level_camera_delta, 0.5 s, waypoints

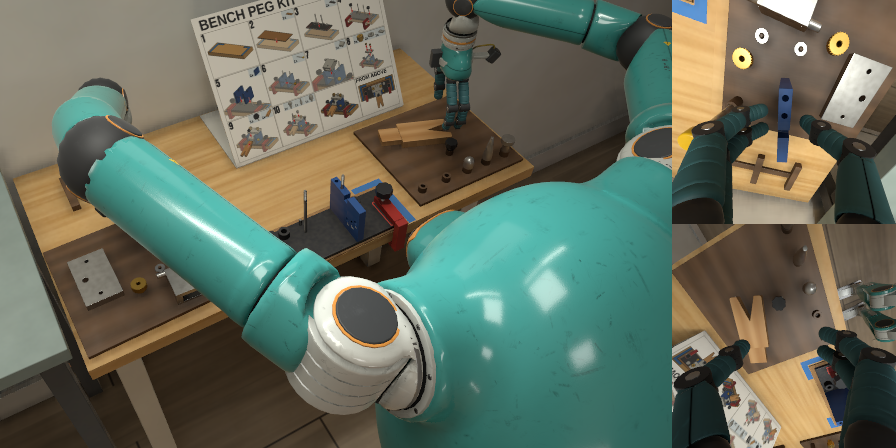R 238 793 997, 1 100 0, 17 0 -98, 76, tips 0 -47 146, 12 46 147, -12 46 147. L -325 841 754, 0 100 -1, -70 0 -72, 34, tips 0 26 146, 12 -25 147, -12 -25 146. Base. Camera 934, 2 75 66, 100 -3 0

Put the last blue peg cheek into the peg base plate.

R500499500500500500499t500500500i500500500 L500520500500499501501t500501500i500499500m500500500 B500500500
